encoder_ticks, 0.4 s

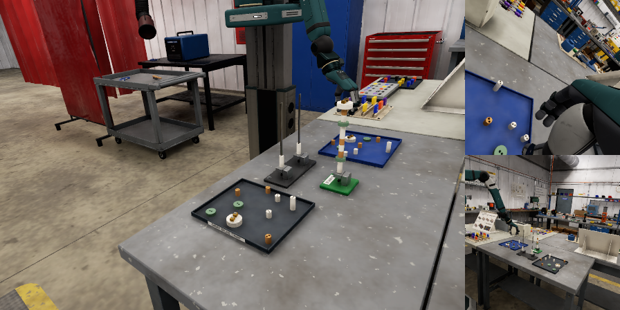R joints -64 75 82 -14 0, 318 569 153, 1 0 -100, 43 90 0, 38, tips 15 21 124, 21 74 125, 4 73 125. Torso joints 936. Base. Camera 1341 909 473, -69 -59 -42, -62 78 -8
1317,2899,2984,1885,2044,38,15,21,124,21,74,125,4,73,125,936,0,0,2048

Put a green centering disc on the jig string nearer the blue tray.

1318,3026,2863,1880,2043,39,15,21,124,21,74,125,4,74,125,936,0,0,2048
